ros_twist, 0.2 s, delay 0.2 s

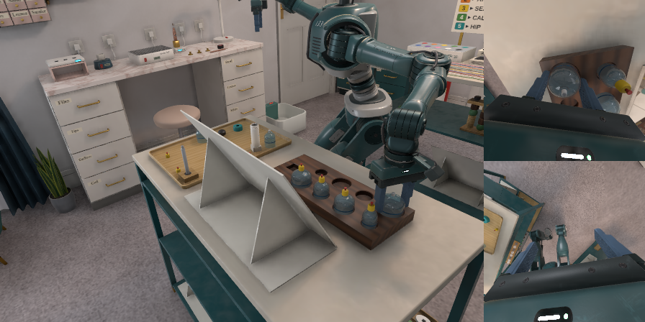R 389 -235 336, 0 0 -100, 0 -100 0, 110. L -28 737 51, 0 0 -100, 93 36 0, 57. Base. Camera 185 1397 558, 18 -85 -50, -98 -16 -9

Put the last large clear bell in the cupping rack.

right_twist: {linear: {x: 0.000, y: 0.000, z: 0.000}, angular: {x: 0.00, y: 0.00, z: 0.00}}
right_gripper: {position: 0.110}
left_twist: {linear: {x: 0.000, y: 0.000, z: 0.000}, angular: {x: 0.01, y: 0.00, z: 0.00}}
left_gripper: {position: 0.072}
cmd_vel: {linear: {x: 0.000, y: 0.000}, angular: {z: 0.00}}
